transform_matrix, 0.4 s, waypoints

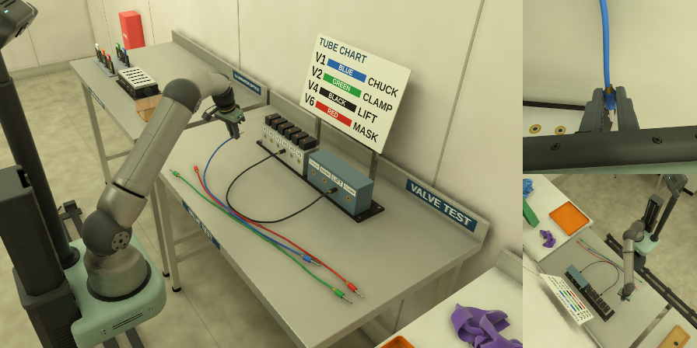R 614 366 91, 25 6 -97, -23 97 0, 13. Base. Camera -93 -887 907, 45 69 -57, 83 -55 0
matrix: -0.940 -0.232 0.249 0.614 -0.223 0.973 0.061 0.366 -0.257 0.002 -0.967 0.091; gripper: 0.013
base: 0.000 0.000 0.000

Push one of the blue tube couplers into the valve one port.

matrix: -0.965 -0.007 0.262 0.661 -0.007 1.000 0.000 0.342 -0.262 -0.002 -0.965 0.075; gripper: 0.000
